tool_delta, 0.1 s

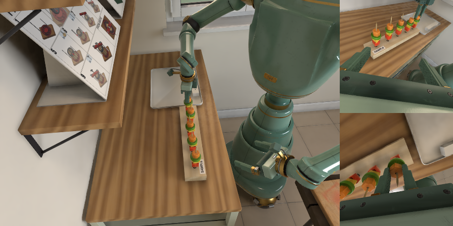R 35 823 891, 0 100 0, 19 0 98, 26. L 232 747 502, -61 45 65, 73 0 68, 110. Camera 1719, -5 72 69, 100 6 0

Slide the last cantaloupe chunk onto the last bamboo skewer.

R500500500500500500514 L500500500
